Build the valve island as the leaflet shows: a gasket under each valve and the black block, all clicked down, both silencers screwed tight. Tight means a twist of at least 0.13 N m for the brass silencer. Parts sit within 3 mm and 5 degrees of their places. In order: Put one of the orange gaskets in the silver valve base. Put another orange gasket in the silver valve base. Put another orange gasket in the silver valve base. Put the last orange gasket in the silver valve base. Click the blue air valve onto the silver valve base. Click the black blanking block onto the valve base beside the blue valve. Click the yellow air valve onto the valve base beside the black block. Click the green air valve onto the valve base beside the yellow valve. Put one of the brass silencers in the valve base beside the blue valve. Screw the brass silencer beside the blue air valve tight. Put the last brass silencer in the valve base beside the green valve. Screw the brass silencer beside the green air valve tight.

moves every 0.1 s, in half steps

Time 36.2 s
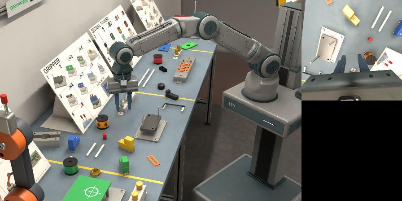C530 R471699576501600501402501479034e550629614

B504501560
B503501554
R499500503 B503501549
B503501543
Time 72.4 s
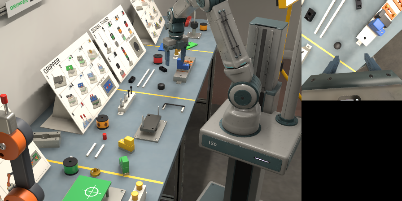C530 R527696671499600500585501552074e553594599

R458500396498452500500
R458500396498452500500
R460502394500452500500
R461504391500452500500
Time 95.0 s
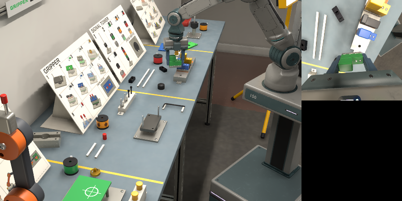C530 R528702686500600499599501512060e600602656

hold
hold
R504478509500506500500
R511460524500514500500
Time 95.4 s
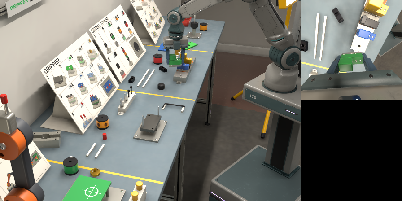C530 R529700687500600499600501509060e600602656

R525460554500520500500
R536474582500522500500
R542482600500524500500
R546482602500524500500
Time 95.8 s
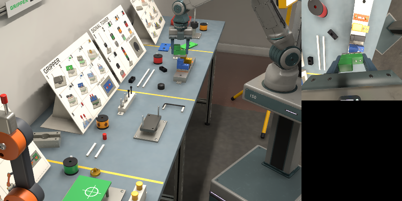C530 R536694703499600499600501493060e603599661

R547484600500524500500
R544490599502524499500
R541508589502524499500
R538530577500522500500
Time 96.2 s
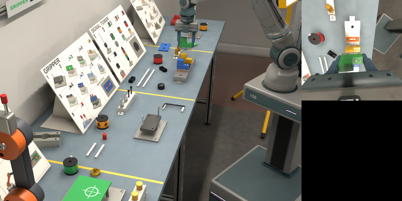C530 R545694722499600500597501476060e604599668

R529554553500514500500
R517566532
R508564512
R500552504
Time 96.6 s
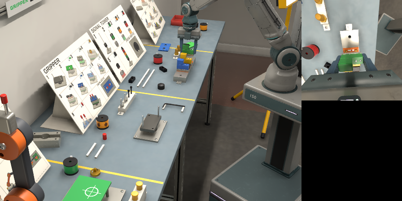C530 R548707728499600500596500472060e598602672

R499536503
R498522501
R498512501
R498508501
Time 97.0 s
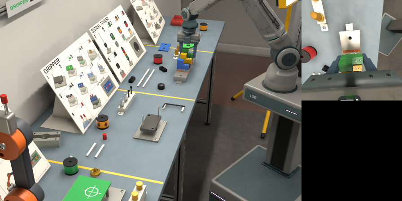C530 R548711729499600500596501473060e595605673

hold
hold
hold
R501502502
R500502504500502500500
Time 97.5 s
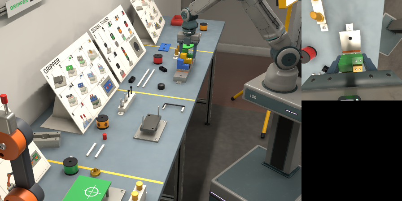C530 R548712729499600500596501472060e595605673

R500502504
hold
hold
hold
R501504497
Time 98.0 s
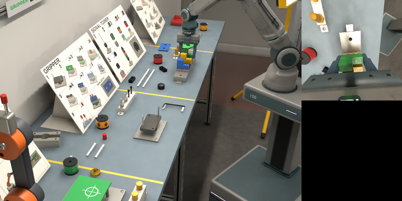C530 R548712729499600500596501472060e594605674

R501510497
R499512498500498500500
R500510500
R500510500500502500500
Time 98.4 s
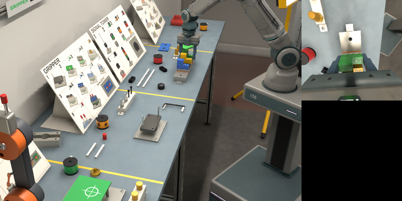C530 R548714729499600500596501472060e594606674

R500514500500506500500
R500516500500504500500
R502520499500498500500
hold
hold
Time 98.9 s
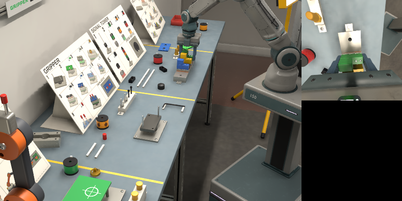C530 R548715729499600500595501470060e593606674

R500508500
R500504500
R500500500
R501496502
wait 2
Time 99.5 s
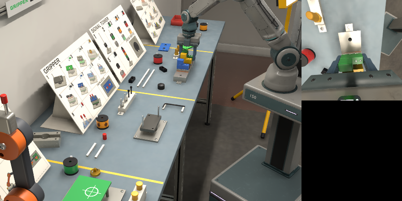C530 R548715729499600500596501471060e594606674

R501496502502498499514
hold
hold
hold
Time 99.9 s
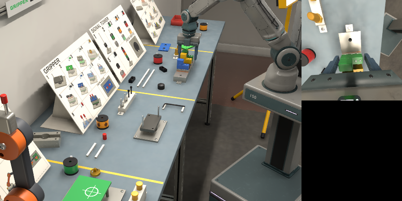C530 R548714729499600500596501471074e594606674

R499490498
R499472498
R500452500
R501440502
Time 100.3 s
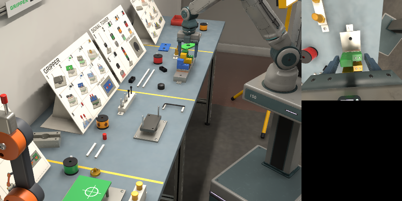C530 R548709729499600501596501472074e596604673

R499442503500480500495
R498452505499446498500
R494466516499414498494
R490480531498398501500
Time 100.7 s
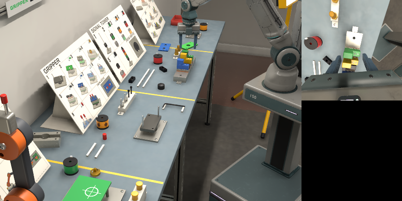C530 R547699731500600500600500505063e601601675

R485494543498390501494
R481506553500388500500
R477512555500388500495
R481512558500388500500
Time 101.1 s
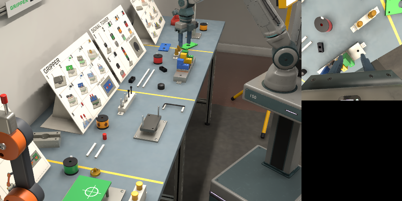C530 R543699741500600499567501574052e599604685

R481512559500388500494
R481512558501390502500
R480512556501390502494
R482512555500388500500
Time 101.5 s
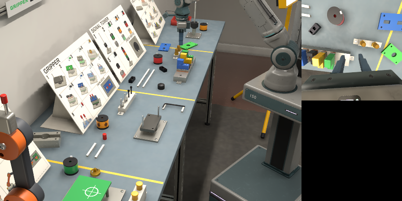C530 R539702754500600499495501600040e597609697

R482514552500392500496
R485516543500402500500
R490520531501428502500
R492528521501464502500
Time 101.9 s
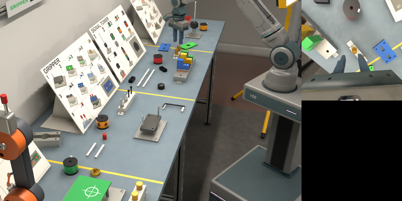C530 R535705763501600499434501575036e597615707

R495526513
hold
R500502500
hold
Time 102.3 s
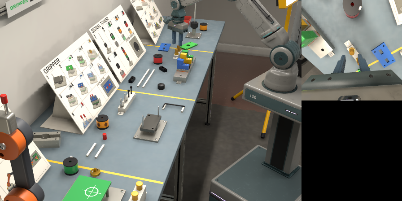C530 R535708764501600499431501572036e596617709

hold
R499520498
R499538498
R497552499
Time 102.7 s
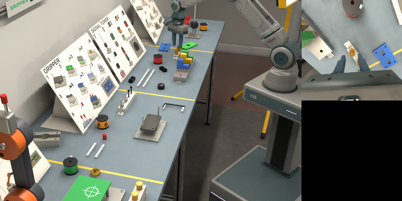C530 R535712764501600499431501572036e595618709

R497550499
R499542498
R502532499
R502516499
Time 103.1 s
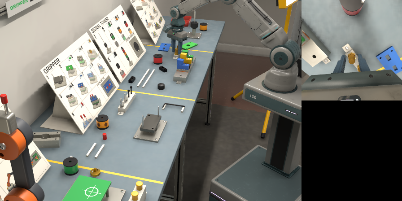C530 R534721764501600499431501572036e592621711

R500506500
hold
R500500500500500500465
hold
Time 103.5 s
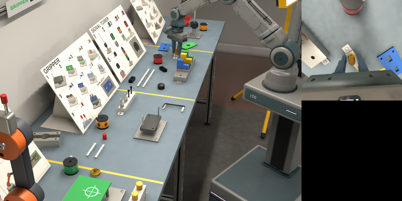C530 R534722764501600499431501572024e592621711

hold
hold
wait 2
R500478500
R499454498500498500500
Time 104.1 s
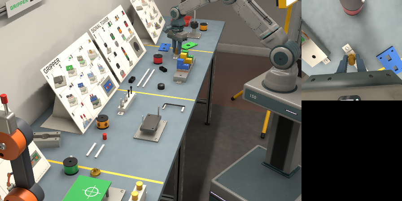C530 R534719764501600499431501572024e593621711

R500422491500482500500
R500406476500462500500
R500412447500436500500
R499434417499418498500
